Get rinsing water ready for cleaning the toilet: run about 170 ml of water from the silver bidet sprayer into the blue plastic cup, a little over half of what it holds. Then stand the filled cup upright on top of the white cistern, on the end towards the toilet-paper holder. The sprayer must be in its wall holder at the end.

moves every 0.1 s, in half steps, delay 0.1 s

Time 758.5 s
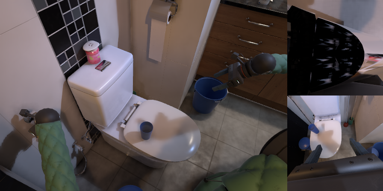C550 R593662405437574521531500595090e744652428 L385694355447579529548500588038e478659231

L520470489
L530452482e506500487
L539440478
L545434477
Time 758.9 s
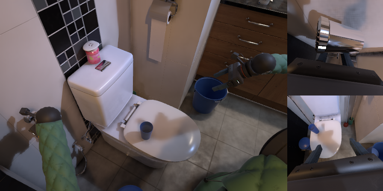C550 R593662405437574521531500595090e744652428 L389687353446579529548500588038e480659228

L547430477
L553428476
L565430476500502500540e513504477
L584458487500510500540e523516477
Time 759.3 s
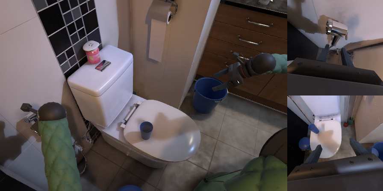C550 R593662405437574521531500595090e744652428 L400673348446579529548500588038e482658222

L598492499500516500540
L602516510500520500540
L602530514500522500522
L601534516502522501500e530520477
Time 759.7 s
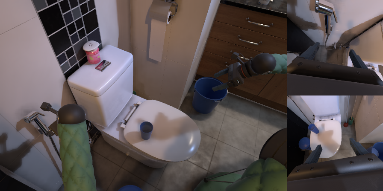C550 R593662405437574521531500595090e744652428 L420673348450579536558500581100e489662215

L599534515502522501500e531522480
L599532515500522500500e528518480
L601532516501522498500e527514482
L601532516501522498500e524512483
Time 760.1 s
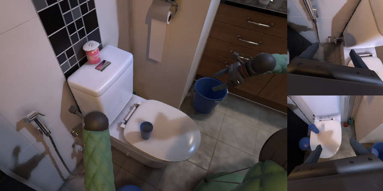C550 R593662405437574521531500595090e744652428 L442680351456578544571500571100e496667210

L602534514502522501500e523512484
L597532514502522501500e519510486
L601534516501522498500e516508487
L602534514501522498500e517508490
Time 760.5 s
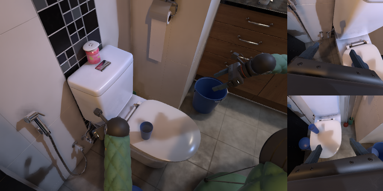C550 R593662405437574521531500595090e744652428 L463688355463578551581500558100e502669205

L602532514502524501500e516508491
L599532515502522501500e511508495
L599532515500522500500e508508498
L602532514500522500500e487484498
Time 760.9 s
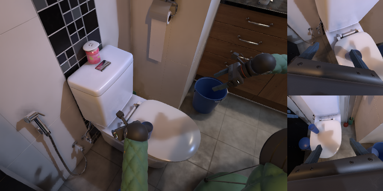C550 R593662405437574521531500595090e744652428 L485696358472577557590500544100e506671203

L601534511501522498500e467466502
L602536514503522499500e475484507
L591538519502522501500e494512520
L564546530500516500500e499530533
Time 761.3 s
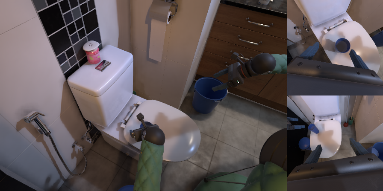C550 R593662405437574521531500595090e744652428 L509706362482577562596501527100e503669204

L532552539501508498500e494532544
L508546537501504498500e475512543
L499528526e459486535
L497514512e468484522
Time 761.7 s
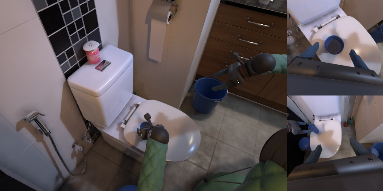C550 R593662405437574521531500595090e744652428 L512716370485577562597500523100e499672211

hold
hold
hold
L499512504
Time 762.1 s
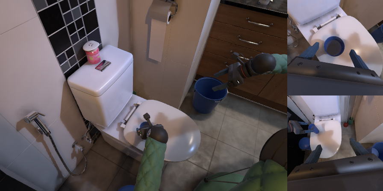C550 R593662405437574521531500595090e744652428 L512716370485577562597500523100e498671212

L498530511
L498544518e512528521
L495550521500500500488e516534523
L496544519
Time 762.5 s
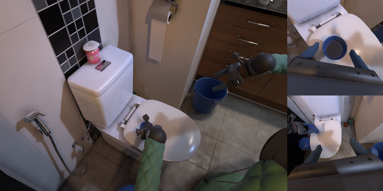C550 R593662405437574521531500595090e744652428 L511724373485577562597500523100e499674214

L498530518
L497520515
L498514513
L500508507
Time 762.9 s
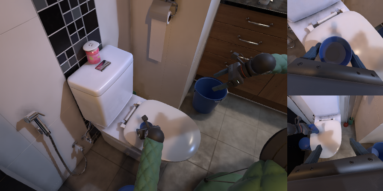C550 R593662405437574521531500595090e744652428 L510731377485577562597500523088e501679218

hold
hold
L501496498500500500480
hold
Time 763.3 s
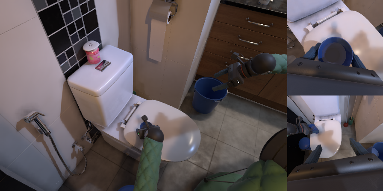C550 R593662405437574521531500595090e744652428 L510732378485577562597500523088e501680219

hold
hold
hold
L503496499502500501495
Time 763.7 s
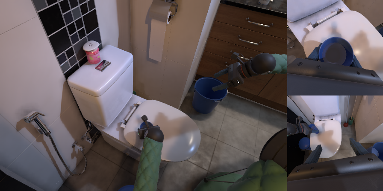C550 R593662405437574521531500595090e744652428 L510732378485577562597500523072e501679219

hold
hold
hold
L500482500e497500505
